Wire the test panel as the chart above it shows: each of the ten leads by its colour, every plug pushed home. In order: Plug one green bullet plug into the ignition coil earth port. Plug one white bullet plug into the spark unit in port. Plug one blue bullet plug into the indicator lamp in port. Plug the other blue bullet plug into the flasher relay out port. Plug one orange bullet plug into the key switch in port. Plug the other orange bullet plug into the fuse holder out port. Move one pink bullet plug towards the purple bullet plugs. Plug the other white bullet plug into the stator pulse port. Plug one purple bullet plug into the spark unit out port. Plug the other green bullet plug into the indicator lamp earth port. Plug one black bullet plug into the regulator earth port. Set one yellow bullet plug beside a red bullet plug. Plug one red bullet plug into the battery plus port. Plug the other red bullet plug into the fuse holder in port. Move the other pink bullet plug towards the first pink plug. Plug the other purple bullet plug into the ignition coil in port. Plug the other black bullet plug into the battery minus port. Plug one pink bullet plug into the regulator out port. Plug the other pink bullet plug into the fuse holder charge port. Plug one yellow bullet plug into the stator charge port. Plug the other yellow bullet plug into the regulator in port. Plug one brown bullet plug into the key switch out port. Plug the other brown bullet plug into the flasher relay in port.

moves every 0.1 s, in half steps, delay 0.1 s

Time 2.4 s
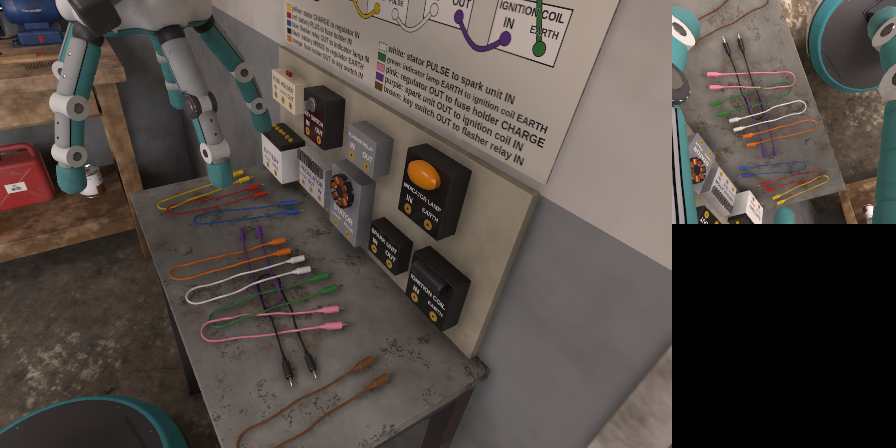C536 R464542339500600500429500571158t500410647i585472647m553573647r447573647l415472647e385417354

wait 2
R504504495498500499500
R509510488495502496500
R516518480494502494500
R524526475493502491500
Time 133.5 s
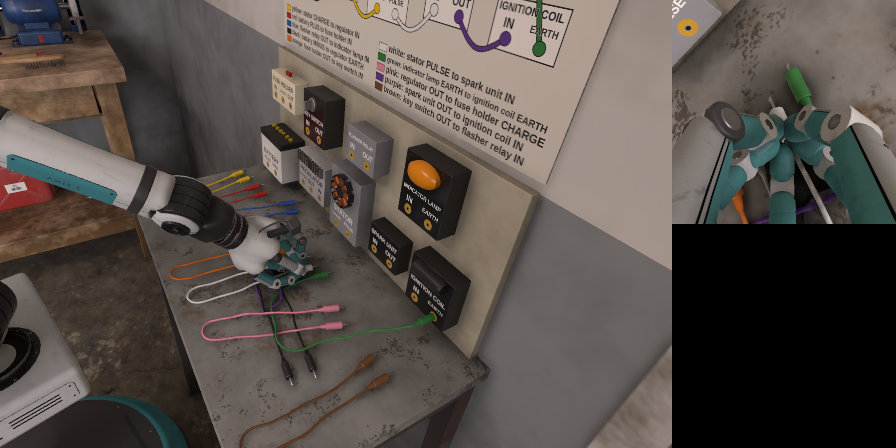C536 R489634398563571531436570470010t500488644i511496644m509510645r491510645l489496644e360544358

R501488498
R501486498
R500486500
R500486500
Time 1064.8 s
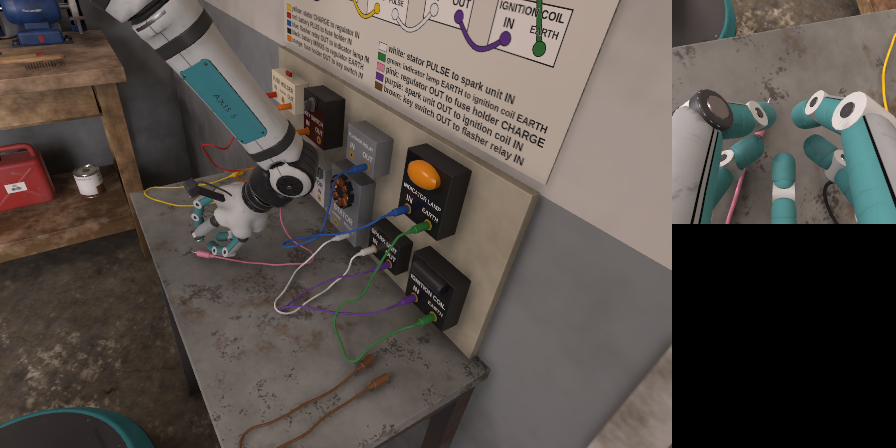C536 R447625408434572523551520584030t500477646i522493646m514519646r486519647l478493646e426501373

R495502496499486497500
R495500496498492499500
hold
hold
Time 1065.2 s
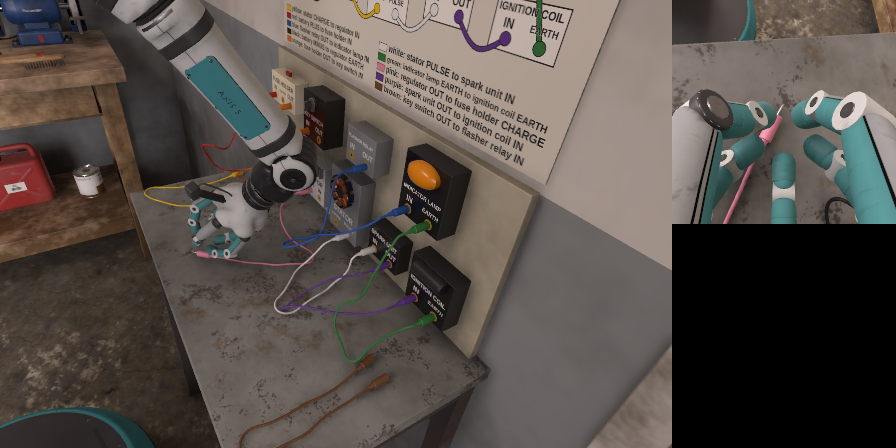C536 R446626407433573514542521588030t500477646i522493646m514519646r486519647l478493646e425502376

R498500499t500501500i499501500m499499500r501498500
R498504499t500502499i498501499m498498499r502497499l502501499
R500508500500502500500t500505498i493502497m496494497r505494497l507502497
R499510502t500499500i500499500m500501500r501500500l499500500
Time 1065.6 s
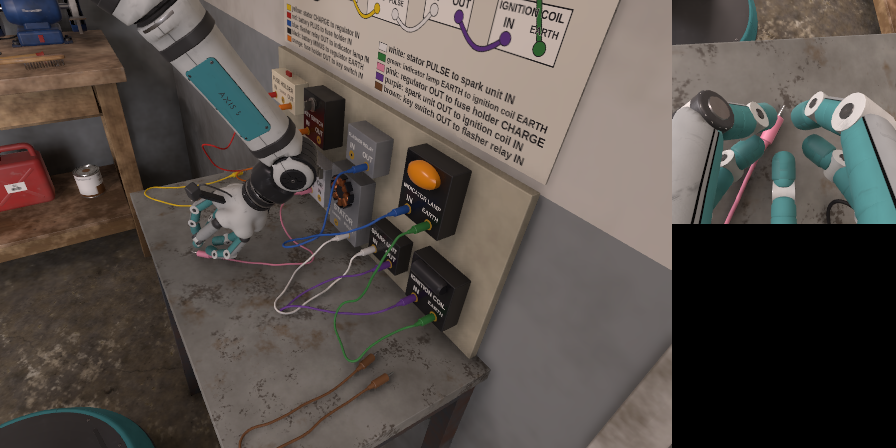C536 R446627407433573514542521588026t500479646i520494646m513517646r488517646l479493646e425503376

R499510502t500501500i497501499m498498499r502498499l502501499
R500508500t500499502i502499502m501502502r498502502l498500502
R498508499501502498500t500501500i499501500m500499500r501499499l501500500
R496510499t500499500i502500501m501501501r498502501l499500501
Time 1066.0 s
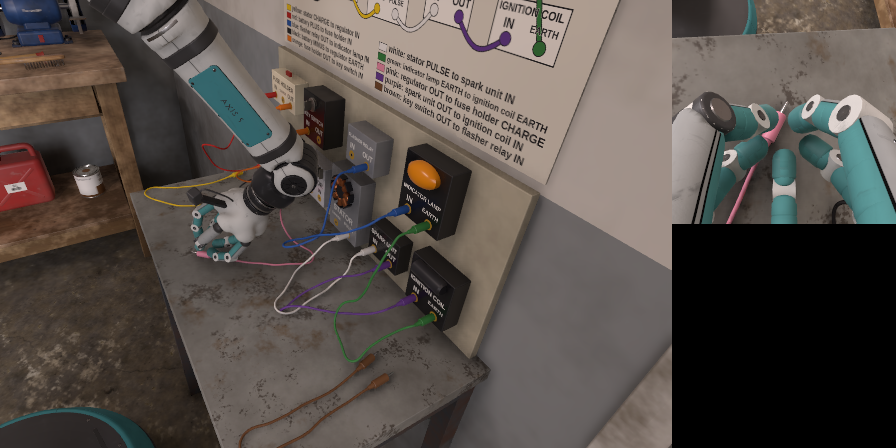C536 R446629407433573514542521588024t500480646i519494646m511516646r489515646l480494646e426505376

R494510498t500499500
R496510499
R498510499
R498508499
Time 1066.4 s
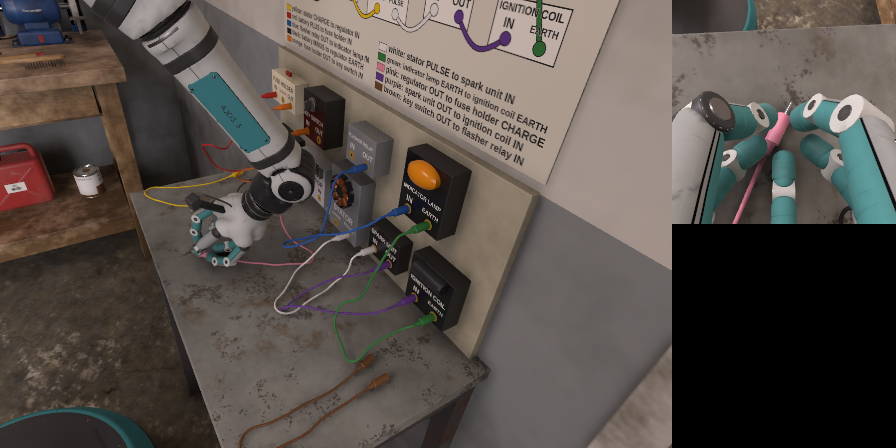C536 R446632407434573515543521588026t500479646i520494646m512517646r488517646l480494646e426506376

R498506499
R498506499
R498506499
R496506499
